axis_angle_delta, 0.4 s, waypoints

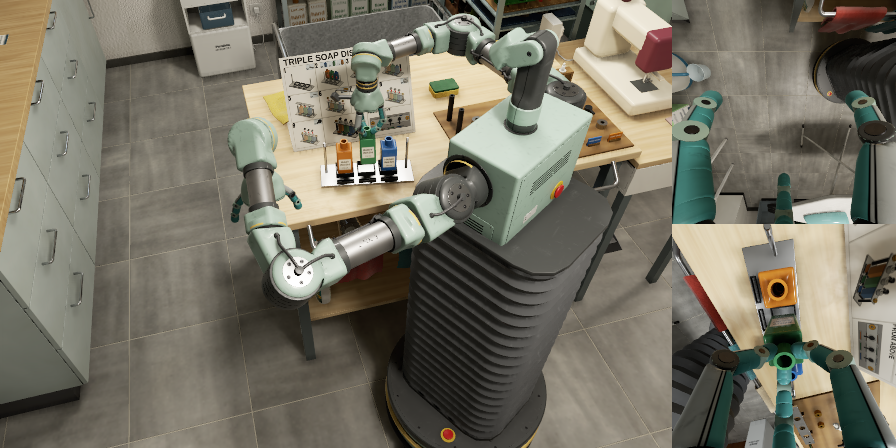R 518 -46 173, 0 -1 -100, 19 -98 1, 17, tips 0 -17 146, 15 8 146, -13 8 145. L 319 466 315, 0 0 -100, 0 -100 0, 142, tips 0 82 147, 71 -41 147, -71 -41 147. Base. Camera -417 913 1231, 51 -44 -74, -69 -72 -4

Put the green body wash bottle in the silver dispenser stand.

right position: -0.1 0.0 -1.4; rotation: 0.07 -0.93 -0.37 0.1; gripper: 0.2; thumb: 0.0 1.3 -0.6; index: -1.8 -1.2 -1.1; middle: 1.6 -0.6 -0.8
left position: 0.0 0.0 0.1; rotation: 0.81 -0.59 -0.06 0.1
base: 0.0 0.0 0.0
